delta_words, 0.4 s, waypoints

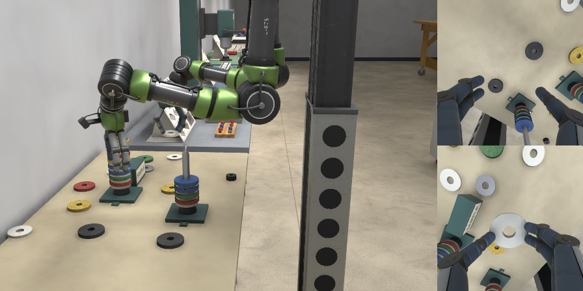R -185 448 1695, 0 100 1, 87 -1 50, 46, tips 0 -33 145, 12 31 146, -12 31 147. L -275 390 1153, 0 100 0, -45 0 89, 84, tips 0 51 146, 12 -50 147, -12 -50 147. Base. Camera 631, 0 29 96, 100 1 0

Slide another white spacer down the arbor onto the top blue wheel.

R left 11 up 67 near 155 tipnear 1 ccw 18 close 15t500512497i500493499m500488498 L right 0 open 1t500500500i500500500m500501500 B500500500
